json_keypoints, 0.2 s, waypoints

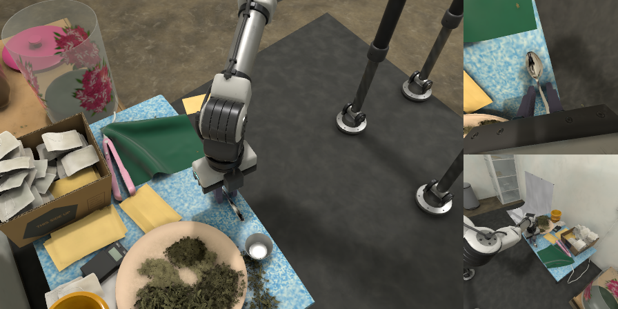R 684 -14 12, 0 0 -100, -100 6 0, 22. Camera 902 362 737, -31 -50 -81, -85 53 -1
{"arm": {"points": [683.9, -14.3, 132.1, 705.3, -15.4, 12.1, 663.1, -12.8, 12.0]}}

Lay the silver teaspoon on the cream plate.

{"arm": {"points": [683.9, -14.4, 132.0, 695.9, -14.9, 12.1, 672.8, -13.5, 12.0]}}
